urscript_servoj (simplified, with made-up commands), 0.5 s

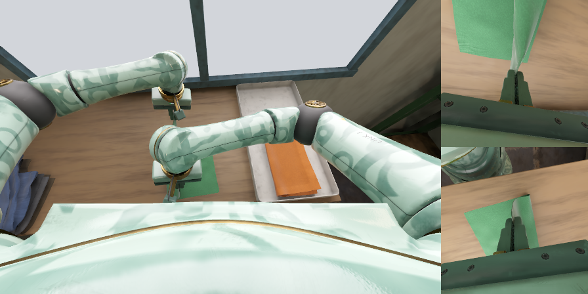R joints 64 -3 -93 107 94 -103 -48, 228 121 905, -10 18 -98, -15 97 19, 3. L joints 73 30 -86 95 101 -116 -67, 474 168 905, 5 21 -98, -15 97 20, 3. Torso joints 370. Base. Head 0 64. Camera 116 1 1385, 44 0 -90, 0 -100 0
right: servoj([1.1177, -0.0505, -1.6318, 1.8673, 1.6370, -1.8044, -0.8337])
right: rq_move(249)
left: servoj([1.2744, 0.5239, -1.4926, 1.6613, 1.7653, -2.0287, -1.1778])
left: rq_move(249)
set_torso([0.370])
set_base([0.000, 0.000, 0.0000])
set_head([-0.0013, 1.1184])

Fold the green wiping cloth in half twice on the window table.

right: servoj([0.9751, 0.1453, -1.6020, 1.9728, 1.4033, -1.6305, -1.0319])
right: rq_move(255)
left: servoj([1.2730, 0.3400, -1.5844, 1.4628, 1.7785, -2.1092, -1.1089])
left: rq_move(255)
